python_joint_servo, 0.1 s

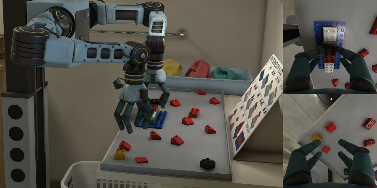R joints 36 87 -45 127 83 -84 -11, 361 -341 100, 0 0 -100, 64 77 1, 42, tips 18 -30 131, 19 29 131, -19 30 131, -19 -29 131. L joints 92 21 -106 108 -93 75 86, 384 16 72, 1 0 -100, 100 -1 1, 20, tips 18 18 130, 19 -18 130, -19 -36 131, -19 36 131. Torso joints 682. Base. Camera 552 -1675 559, -12 96 -26, 99 13 3
right.servo_j([0.623, 1.525, -0.780, 2.217, 1.445, -1.462, -0.191])
right.gripper.move(0.042)
right.move_thumb(0.018, -0.030, 0.131)
right.move_index(0.019, 0.029, 0.131)
right.move_middle(-0.019, 0.030, 0.131)
right.move_ring(-0.019, -0.029, 0.131)
left.servo_j([1.610, 0.366, -1.849, 1.882, -1.626, 1.308, 1.508])
left.gripper.move(0.020)
left.move_thumb(0.018, 0.018, 0.130)
left.move_index(0.019, -0.018, 0.130)
left.move_middle(-0.019, -0.036, 0.131)
left.move_ring(-0.019, 0.036, 0.131)
torso.move(0.682)
base.move(0.000, 0.000, 0.000)

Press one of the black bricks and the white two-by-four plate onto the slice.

right.move_index(0.019, 0.030, 0.131)
right.move_middle(-0.019, 0.029, 0.131)
left.servo_j([1.604, 0.365, -1.854, 1.883, -1.634, 1.303, 1.511])
left.gripper.move(0.005)
left.move_thumb(0.018, -0.006, 0.120)
left.move_index(0.019, 0.020, 0.105)
left.move_middle(-0.019, -0.037, 0.131)
left.move_ring(-0.019, 0.037, 0.131)
